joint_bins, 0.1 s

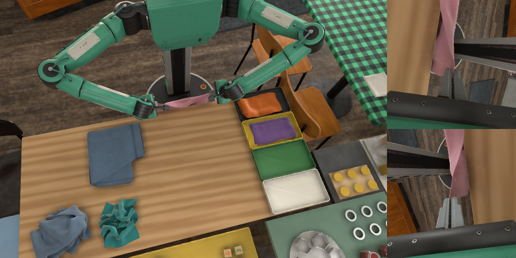R joints 90 58 -109 121 -63 75 -32, 365 -213 129, -52 28 -80, 84 0 -55, 2. L joints 103 34 -125 118 -51 55 -27, 366 87 128, -52 -28 -81, -84 0 54, 2. Torso joints 655. Base. Camera 1039 -225 1293, -39 13 -91, 25 97 3

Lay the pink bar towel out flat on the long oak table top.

127 125 127 122 128 129 126 7 125 127 128 123 128 129 125 7 129 128 128 128
